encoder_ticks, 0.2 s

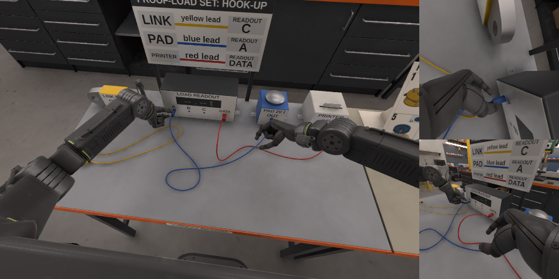R joints 60 58 -86 110 80 -23 35, 475 -102 985, -19 58 -79, 93 37 4, 12, tips 13 22 104, 13 56 105, 5 36 62, -9 34 55, -18 32 50. L joints 35 36 -41 78 47 -61 140, 622 227 899, 57 -66 -49, 3 -58 81, 11, tips 13 -23 104, 13 -55 105, 6 -37 56, -8 -35 48, -18 -34 44. Torso joints 828. Base. Head 7 56. Camera 125 8 1487, 56 7 -83, 12 -99 0
2734,2713,1069,3294,2959,1785,2445,12,13,22,104,13,56,105,5,36,62,-9,34,55,-18,32,50,2448,2460,1578,2935,2585,1359,3644,11,13,-23,104,13,-55,105,6,-37,56,-8,-35,48,-18,-34,44,828,0,0,2048,2126,2680

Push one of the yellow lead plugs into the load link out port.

2741,2694,1067,3248,3150,1737,2231,12,13,22,104,13,56,105,5,37,62,-9,34,55,-18,32,50,2432,2512,1583,2997,2608,1356,3595,11,13,-23,104,12,-56,105,6,-37,61,-8,-34,51,-18,-33,47,828,0,0,2048,2126,2680
